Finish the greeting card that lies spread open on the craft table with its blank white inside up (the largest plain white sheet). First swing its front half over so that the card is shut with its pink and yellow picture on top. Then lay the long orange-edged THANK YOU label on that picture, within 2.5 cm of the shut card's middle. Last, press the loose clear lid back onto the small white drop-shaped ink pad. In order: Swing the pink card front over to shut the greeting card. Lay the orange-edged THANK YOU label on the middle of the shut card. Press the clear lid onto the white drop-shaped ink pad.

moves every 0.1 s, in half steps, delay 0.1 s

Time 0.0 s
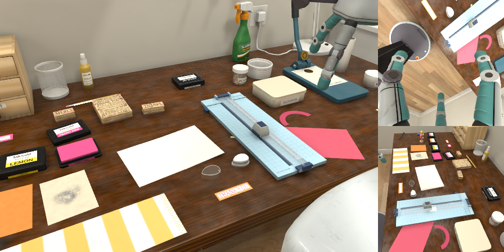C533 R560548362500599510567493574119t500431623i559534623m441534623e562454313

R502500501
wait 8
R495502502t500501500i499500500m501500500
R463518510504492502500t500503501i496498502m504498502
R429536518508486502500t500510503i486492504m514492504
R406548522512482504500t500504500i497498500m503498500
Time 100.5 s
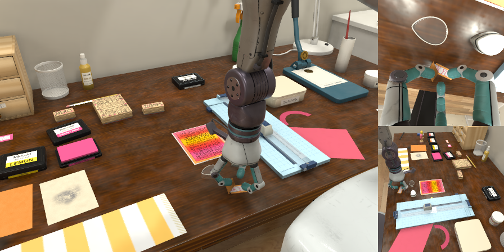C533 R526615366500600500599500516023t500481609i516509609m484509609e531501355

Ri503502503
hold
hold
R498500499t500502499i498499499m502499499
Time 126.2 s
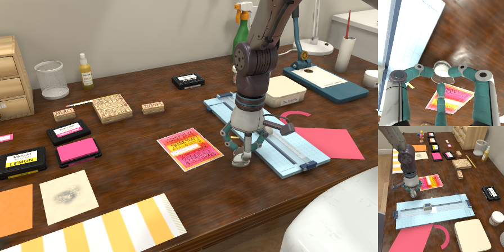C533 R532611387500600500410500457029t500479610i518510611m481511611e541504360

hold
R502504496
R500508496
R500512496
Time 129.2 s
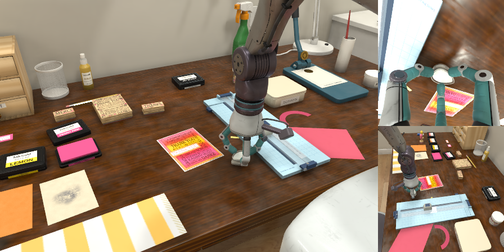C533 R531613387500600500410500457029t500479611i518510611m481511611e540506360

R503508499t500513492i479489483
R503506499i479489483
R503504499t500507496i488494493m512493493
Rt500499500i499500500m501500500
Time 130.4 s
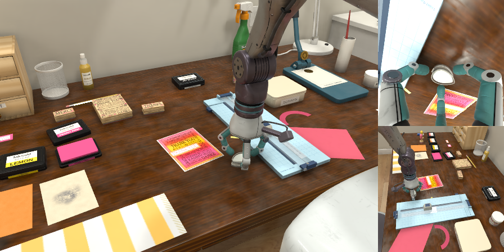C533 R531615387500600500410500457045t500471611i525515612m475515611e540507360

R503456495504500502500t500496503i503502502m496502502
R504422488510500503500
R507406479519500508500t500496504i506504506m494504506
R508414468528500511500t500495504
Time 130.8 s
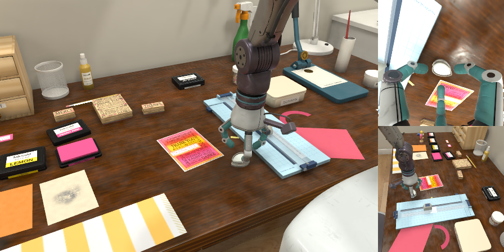C533 R531607386499600503410500457050t500468613i527516613m472516613e541499358

R507430461535500514500t500494506i507504507m494504507
R507440458537500515500t500493506
R508444459537500515500t500493505i506503504m494503504
R508446459537500515500t500494503m496502503
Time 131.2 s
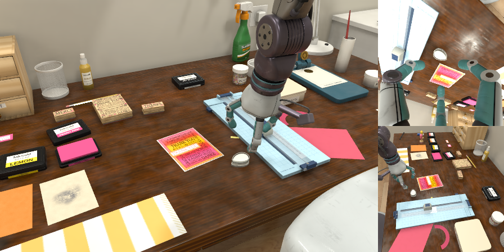C533 R532591379491596526410503457066t500461620i535520621m465520620e543481349

R506456467527500512500
R504476484515500506500
hold
hold
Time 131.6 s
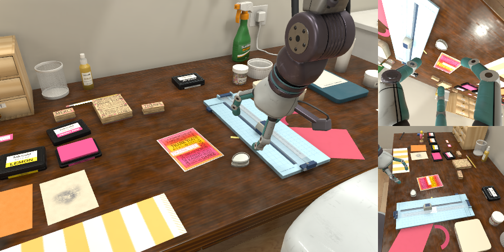C533 R533582374484588544409504458076t500456623i539522623m461522623e544475343

hold
hold
R501500498
hold
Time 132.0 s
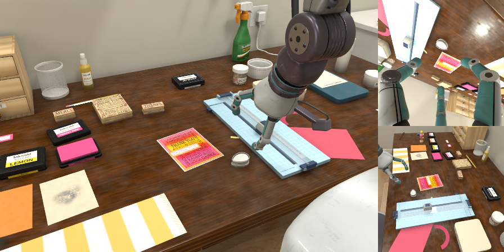C533 R533582374484588544409504458076t500455623i539522623m461522623e544475343

hold
R502500501500500500500
hold
hold
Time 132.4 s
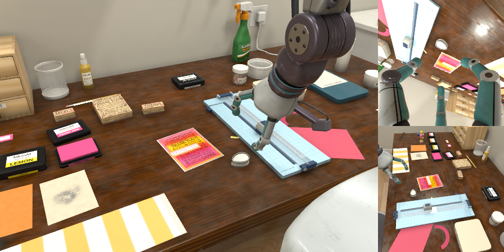C533 R533582374484588544409504458076t500455623i539522623m461522623e544475343

hold
hold
hold
hold
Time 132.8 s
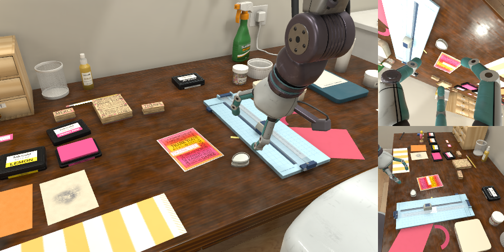C533 R533582374484588544409504458076t500455623i539522623m461522623e544475343

done
